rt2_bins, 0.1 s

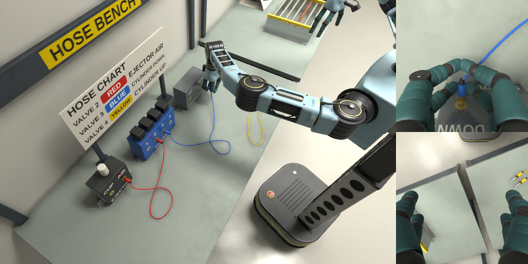R 405 -178 315, 0 0 -100, 0 100 0, 112, tips 19 -66 131, 19 66 131, -19 66 131, -19 -66 131. L 604 266 65, 0 1 -100, -35 94 1, 0, tips 19 3 129, 19 -6 130, -19 -12 131, -19 11 131. Base. Camera 0 843 913, 44 -36 -82, -63 -78 1

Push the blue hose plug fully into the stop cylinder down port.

0 128 128 128 128 128 128 0 128 128 128 128 128 128 128 128 128 128 128 128 129 128 128 128 128 128 255 128 128 128 128 128 128 128 128 128 128 128 128 128 128 128
